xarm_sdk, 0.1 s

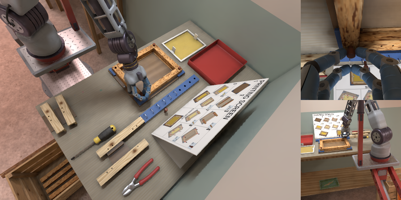R 810 211 889, 52 1 -85, 0 100 1, 14, tips 18 -14 146, 18 16 146, -18 7 146, -18 -8 146. Base. Camera 1036 -15 1505, -27 35 -90, 65 75 10
arm.set_servo_cartesian([810.3, 210.9, 888.7, 179.3, 31.6, 179.5])
arm.set_gripper_position(94)
arm.move_thumb(17.6, -14.2, 146.1)
arm.move_index(18.4, 15.7, 146.3)
arm.move_middle(-18.4, 6.7, 146.1)
arm.move_ring(-18.4, -7.6, 146.0)
base.move(0.0, 0.0, 0.0)

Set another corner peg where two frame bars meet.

arm.set_servo_cartesian([811.3, 210.7, 896.7, 179.3, 31.7, 179.5])
arm.set_gripper_position(131)
arm.move_thumb(17.6, -18.2, 146.1)
arm.move_index(18.4, 19.7, 146.3)
arm.move_middle(-18.4, 10.7, 146.1)
arm.move_ring(-18.4, -11.6, 146.0)
base.move(-0.1, 0.0, 0.0)
